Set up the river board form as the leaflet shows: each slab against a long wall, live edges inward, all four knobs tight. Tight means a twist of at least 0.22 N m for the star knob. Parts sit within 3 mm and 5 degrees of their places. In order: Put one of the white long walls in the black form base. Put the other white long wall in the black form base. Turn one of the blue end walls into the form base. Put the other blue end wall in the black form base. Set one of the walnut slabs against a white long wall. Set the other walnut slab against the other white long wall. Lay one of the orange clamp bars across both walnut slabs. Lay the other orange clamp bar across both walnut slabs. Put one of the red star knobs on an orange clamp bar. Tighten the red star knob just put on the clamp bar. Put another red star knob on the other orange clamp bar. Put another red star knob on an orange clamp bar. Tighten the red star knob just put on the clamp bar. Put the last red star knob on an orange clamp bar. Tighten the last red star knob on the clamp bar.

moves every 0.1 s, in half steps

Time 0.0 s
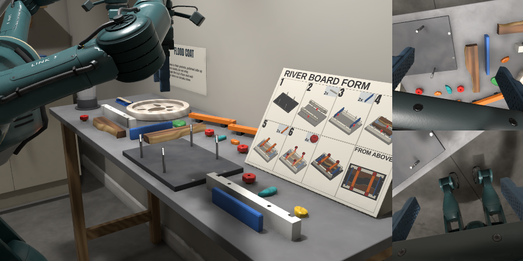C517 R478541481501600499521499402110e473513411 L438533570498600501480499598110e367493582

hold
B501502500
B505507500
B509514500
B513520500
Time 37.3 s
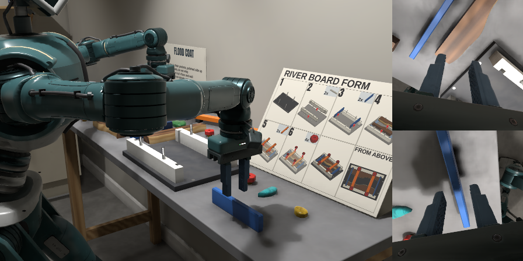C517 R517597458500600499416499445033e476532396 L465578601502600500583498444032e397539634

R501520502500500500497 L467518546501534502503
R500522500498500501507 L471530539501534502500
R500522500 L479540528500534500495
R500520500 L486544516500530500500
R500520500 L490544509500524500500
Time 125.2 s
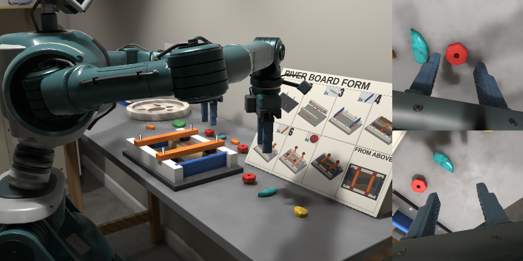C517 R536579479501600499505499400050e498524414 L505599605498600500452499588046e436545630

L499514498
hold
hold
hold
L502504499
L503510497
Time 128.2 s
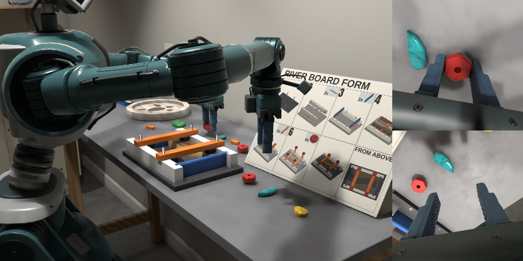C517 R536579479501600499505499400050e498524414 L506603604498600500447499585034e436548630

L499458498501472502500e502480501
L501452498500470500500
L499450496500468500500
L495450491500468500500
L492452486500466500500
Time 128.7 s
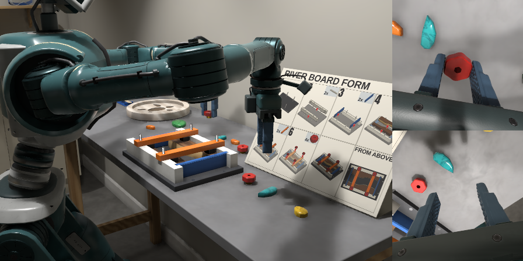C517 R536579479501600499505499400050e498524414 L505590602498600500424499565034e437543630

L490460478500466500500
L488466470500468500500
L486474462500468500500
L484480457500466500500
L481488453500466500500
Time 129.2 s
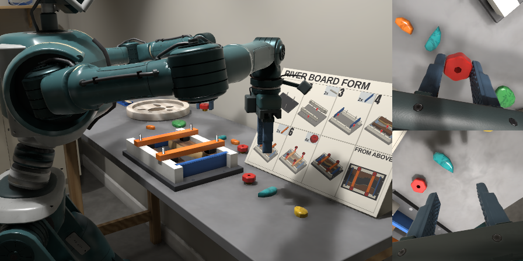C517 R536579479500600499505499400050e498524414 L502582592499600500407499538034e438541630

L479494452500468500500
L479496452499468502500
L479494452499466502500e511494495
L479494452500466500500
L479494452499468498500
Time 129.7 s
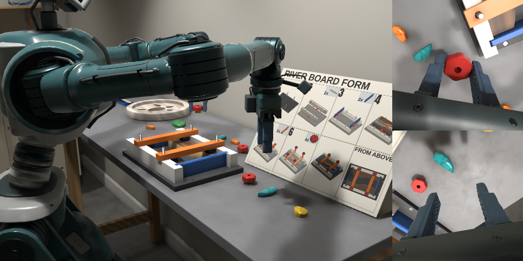C517 R536579479501600499505499400050e498523414 L496580579499600499400499507034e441540628

L479494454500468500500
L481494453500470500500
L482500455500478500500
L483506459498486501500
L488518472
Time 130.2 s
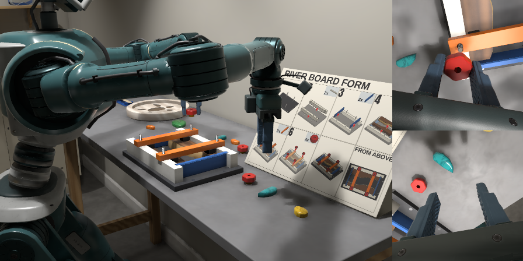C517 R536579479501600499505499400050e498523414 L492581567499600499401499486034e445541626

L494524485
L498520494
L500514500
hold
L500502500
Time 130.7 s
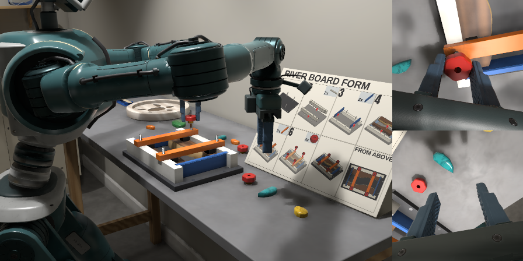C517 R536579479501600499505499400050e498523414 L491585566499600498401499486034e446543626

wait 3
L502500499
L502502499
L500504500
L498504501
L500504500
L500504500
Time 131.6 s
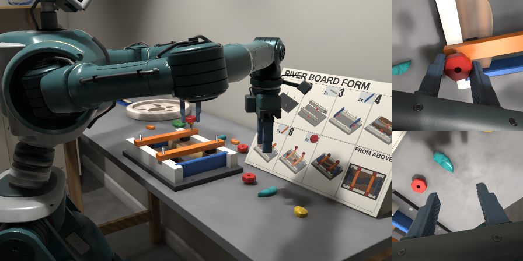C517 R536579479501600499505499400050e498523414 L491586565499600498401499486034e446543625

L500504500
L500504500
L500506500
L500506500
L500504500
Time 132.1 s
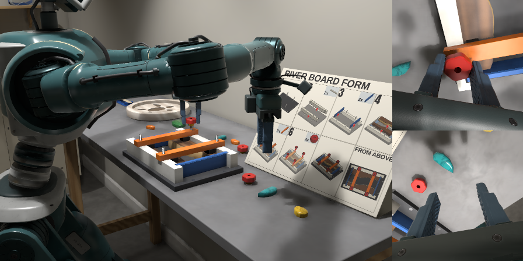C517 R536579479501600499505499400050e498523414 L491587565499600498401499486034e446544625

L500504500
L500504500
L500504500
L500504500
L500504500
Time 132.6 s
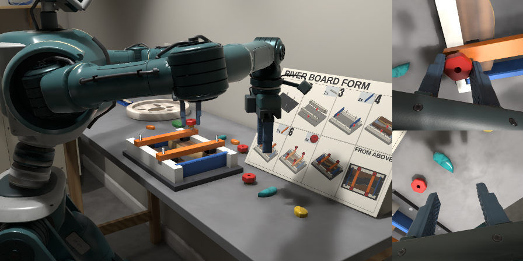C517 R536579479501600499505499400050e498523414 L491588565499600498401499486034e445545625

L500504500
L500504500
L500504500
L500504500
L500504500
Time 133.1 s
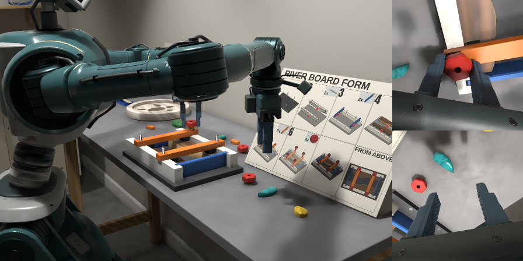C517 R536579479501600499505499400050e498523414 L491589566499600498401499486034e445545625

hold
L500500500
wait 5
L500500500500506500500
L500502500500538500500
L500502500500574500500
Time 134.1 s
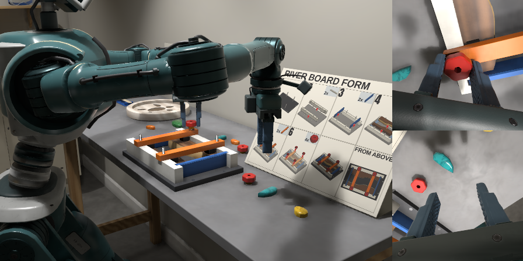C517 R536579479501600499505499400050e498523414 L491589566499600498400499492034e445545625

L500504500501592502500
L498504501501596502500
L498504501500594500500
L498504501501594502500
L498504501501594502500
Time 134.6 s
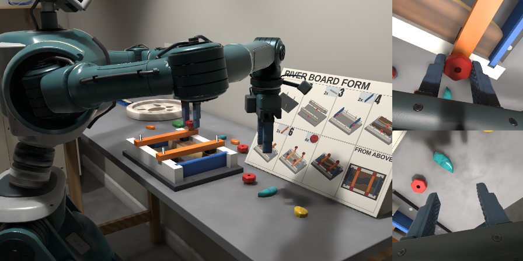C517 R536579479501600499505499400050e498523414 L491589566498600500429499570034e446545625

L498504501500594500500
L498502501501596502500
L496504501501596502500
L496504501500594500500
L496504501501594502500
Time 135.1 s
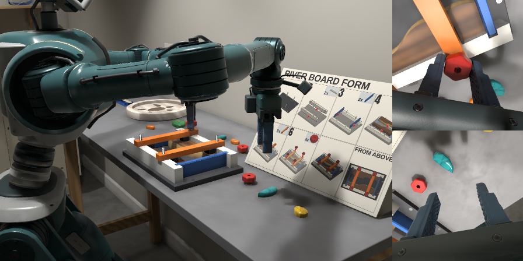C517 R536579479500600499505499400050e498523414 L491589568499600501511499599034e445545625

L496504501501594502500
L497504503501594502500
L497504503501594502500
L497504503501594502500
L497504503501594502500
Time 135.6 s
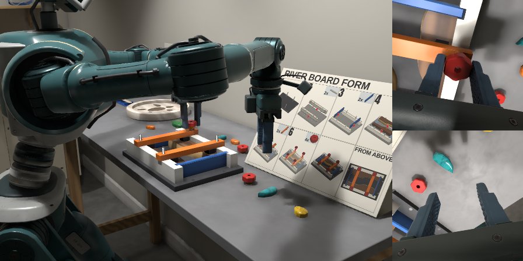C517 R536579479501600499505499400050e498523414 L492589568500600502589499545034e446546625

L499504502501594502500
L499504502501594502500
L499504504501594502500
L499504504501594502500
L499504504500594500500
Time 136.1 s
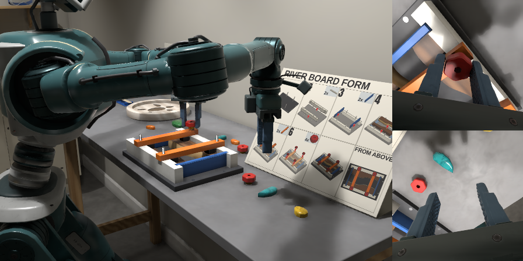C517 R536578479501600499505499400050e498523414 L493589568501600501591499458034e445546625

L499504504500594500500
L501504504501594502500
L501502502500594500500
L501504502500596500500
L501504502500594500500
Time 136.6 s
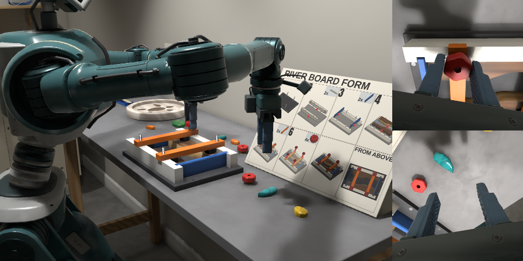C517 R536579479501600499505499400050e498523414 L493589567501600499524499403034e445546625

L501502502500594500500
L501502502500594500500
L501504502500588500500
L501504502500554500500
L500504500500520500500
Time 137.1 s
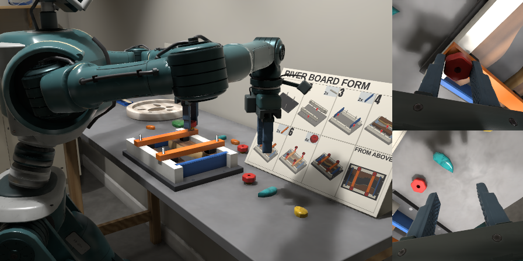C517 R536578479501600499505499400050e498523414 L493589566501600499451499413034e445546625

hold
hold
L500504500500498500504
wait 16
L500500500500500500518
hold
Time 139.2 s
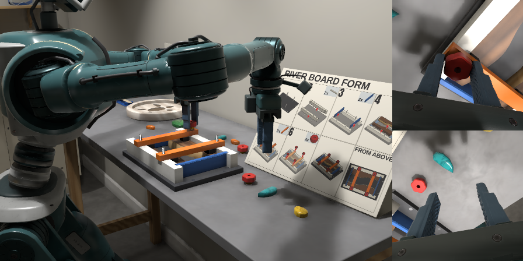C517 R536579479501600499505499400050e498523414 L493589566500600499448499415040e445546625

hold
hold
hold
hold
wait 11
L500500500500486500500
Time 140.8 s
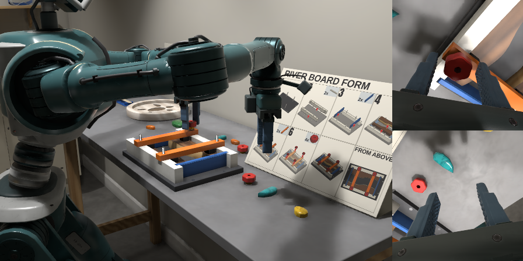C517 R536579479501600499505499400050e498523414 L493589566501600499449499414052e445546625

L500500500500462500500
L500500500500444500500
L500500500500440500500
L500500500500440500500
L500500500500440500500
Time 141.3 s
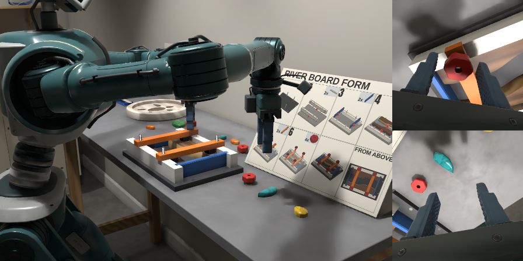C517 R536579479501600499505499400050e498523414 L493589566501600499493499400052e445547625

L500500500500438500500
L500500500500440500500
L500500500502440499500
L502500499502440499500
L501500498500440500500
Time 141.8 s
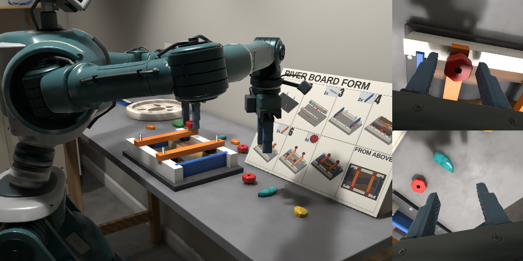C517 R536579479501600499505499400050e498523414 L493589567502600501554500416052e446548625

L500500500500438500500
L500500500500440500500
L500500500500440500500
L500500500500440500500
L498500501500440500500
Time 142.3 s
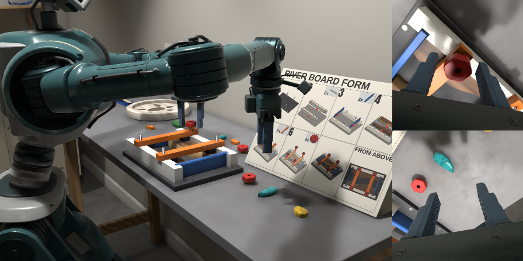C517 R536579479501600499505499400050e498523414 L493589568501600501589499455052e446549625

L498500501500440500500
L500500500500438500500
L500500500500438500500
L500502500500440500500
L500500500502440499500
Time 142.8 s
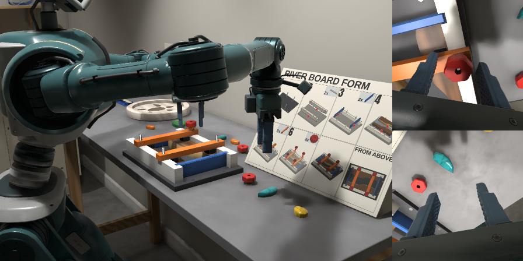C517 R536579479501600499505499400050e498523414 L492589569500600502599499511052e445550625

L500500500502440499500
L500500500500440500500
L500500500500440500500
L500500500500440500500
L500500500500440500500
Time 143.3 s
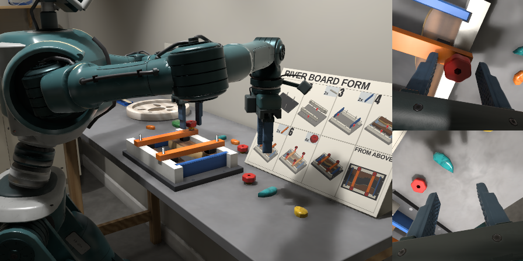C517 R536579479501600499505499400050e498523414 L491589569499600502573499568052e446551624

L500500500500438500500
L500500500500452500500
L500500500500478500500
hold
hold
hold
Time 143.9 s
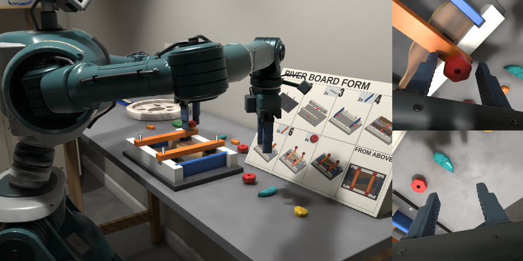C517 R536579479501600499505499400050e498523414 L491589568499600502552499585052e446552624

hold
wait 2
L500500500500500500494
hold
hold
L500500500500500500494
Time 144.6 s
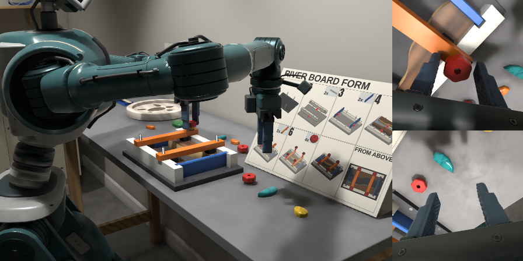C517 R536579479501600499505499400050e498523414 L491589568499600502552499585042e446552624

hold
L500500500500500500494
hold
L500500500500500500494
hold
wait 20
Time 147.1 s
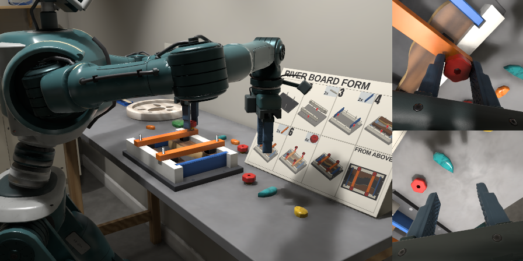C517 R536579479501600499505499400050e498523414 L491589568499600502552499585034e446552624

L500500500500508500500
L500500500500520500500
L500500500500528500500
L500500500500530500500
L500500500500530500500
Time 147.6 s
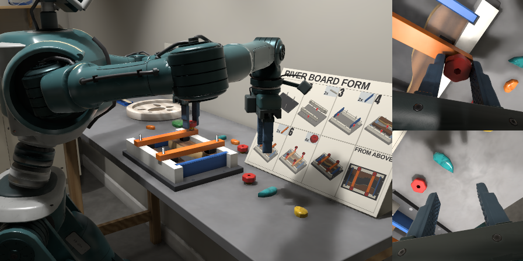C517 R536579479501600499505499400050e498523414 L491589569499600502567499574034e446552624

L500500500500530500500
L500500500500530500500
L500500500500530500500
L500500500500530500500
L498500499500530500500
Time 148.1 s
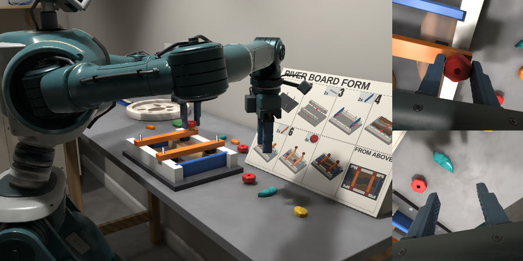C517 R536579479501600499505499400050e498523414 L491589569500600503584499555034e446551624

L498500499500530500500
L499500498498530501500
L500500500498532501500
L500500500500530500500
L500500500500530500500
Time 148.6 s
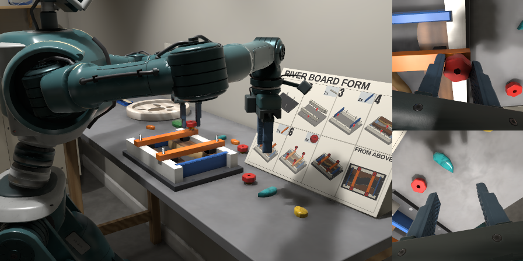C517 R536579479501600499505499400050e498523414 L492589569501600502597499526034e446551624

L500500500500530500500
L499500498501530502500
L499500498501530502500
L500500500500524500500
hold
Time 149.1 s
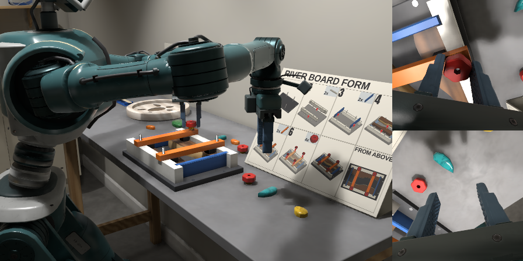C517 R536579479501600499505499400050e498523414 L492589569501600502600499500034e446551624

hold
hold
L499500498500516500500
L499500498500542500500
L500500500498560501500
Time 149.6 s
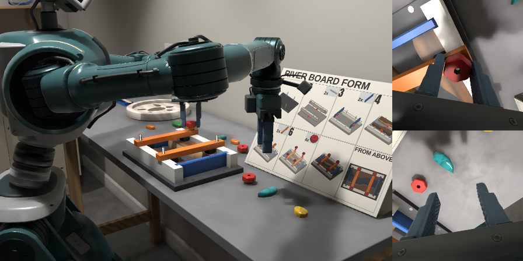C517 R536579479501600499505499400050e498523414 L493589569501600502599499488034e446551624

L500500500499568502500
L500500500501568502500
L500500500500566500500
L500500500500566500500
L499500498500568500500
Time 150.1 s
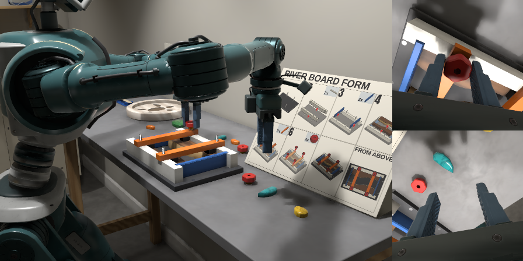C517 R536579479501600499505499400050e498523414 L494590568502600501569499428034e446550624

L499500498500568500500
L499500498500566500500
L500500500500566500500
L500500500500568500500
L500500500500568500500
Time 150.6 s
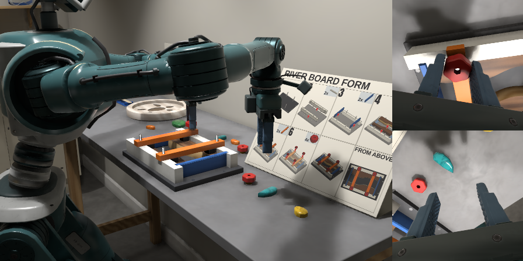C517 R536579479501600499505499400050e498523414 L494590567502600499512499401034e446550624

L500500500500566500500
L500500500500566500500
L500500500500552500500
L500500500500524500500
hold
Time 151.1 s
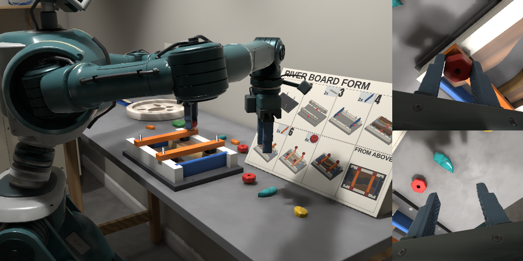C517 R536579479501600499505499400050e498523414 L493590566501600499464499407034e446550624

hold
L500500500500500500518
hold
hold
hold
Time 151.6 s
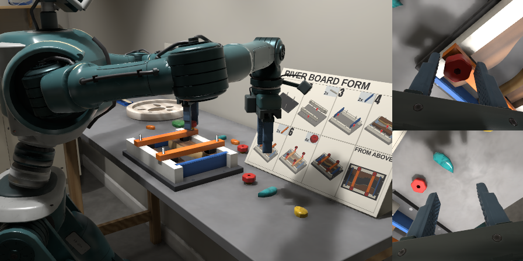C517 R536579479501600499505499400050e498523414 L493590566501600499463499407052e446550624

hold
hold
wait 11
L500500500500486500500
L500500500500462500500
L500500500500444500500
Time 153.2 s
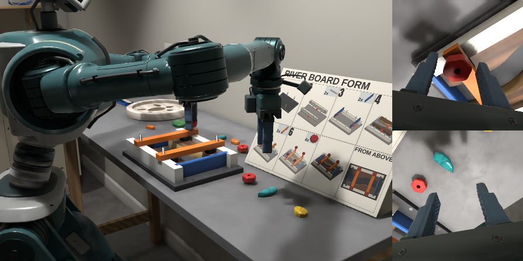C517 R536579479501600499505499400050e498523414 L494590566501600499476499403052e446550624

L498500501500440500500
L498500501500440500500
L500500500500440500500
L500500500500440500500
L498500501502440499500
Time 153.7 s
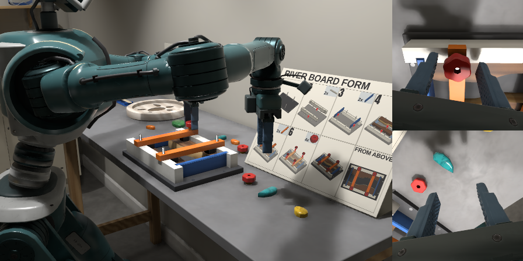C517 R536579479501600499505499400050e498523414 L494590567502600500539499408052e446551624

L498500501502438499500
L500500500500438500500
L502500499500440500500
L500500500500440500500
L500500500500440500500
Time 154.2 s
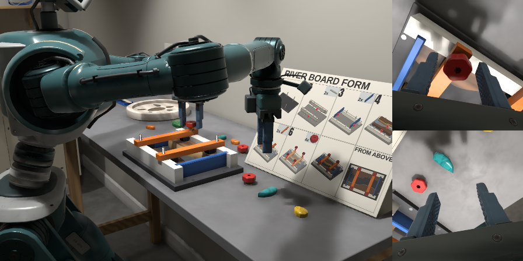C517 R536579479501600499505499400050e498523414 L493590568502600501583499445052e446552624

L500500500500440500500
L500500500500440500500
L500500500500438500500
L502500499500438500500
L502500499500440500500
